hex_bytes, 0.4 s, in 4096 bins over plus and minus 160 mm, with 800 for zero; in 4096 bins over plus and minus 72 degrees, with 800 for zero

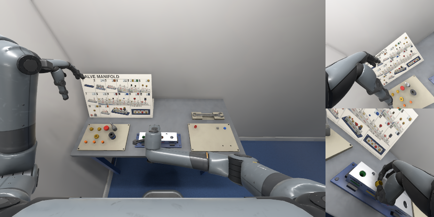R -59 696 328, 0 100 -1, 0 1 100, 4, tips 17 31 107, 25 59 109, 6 45 63, -13 42 57. L -355 315 366, 0 100 0, 0 0 -100, 96, tips 17 13 122, 29 -106 123, 6 -107 125, -13 -40 68. Base. Head 0 52. Camera 752, 0 78 62, 100 0 0

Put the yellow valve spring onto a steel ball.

800800800800800800F1B7F27A981C80D8708358008008008008008008008008008008008002EC80076A81D7F18B08148008AD8008047FF7F4800800800800800
